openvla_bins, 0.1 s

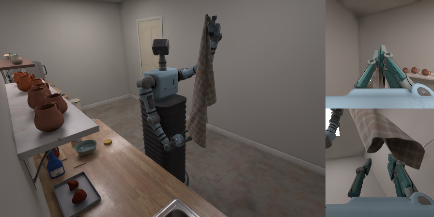R 204 174 1237, 69 -54 -49, 22 79 -57, 43. L 241 -473 921, -46 -2 -89, -88 -16 45, 2. Camera 1678, -4 -92 -39

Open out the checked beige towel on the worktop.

135 125 122 129 129 128 105 128 128 128 128 128 128 0
